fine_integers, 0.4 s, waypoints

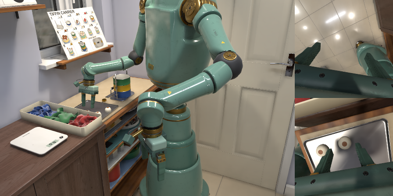R 432 -278 850, 18 15 -97, 62 -78 0, 56. L 383 524 959, 0 0 -100, 0 -100 0, 110. Base. Camera 660 1142 1489, -36 -84 -40, -91 41 -3
43170,-27802,85003,-28722,-9962,-3411,5553,38294,52387,95867,-31415,-9,16,11000,0,0,0

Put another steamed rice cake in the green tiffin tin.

44310,-27276,81250,-28739,-9947,-3477,5553,38271,52384,95873,-31424,-18,4,11000,0,3,4
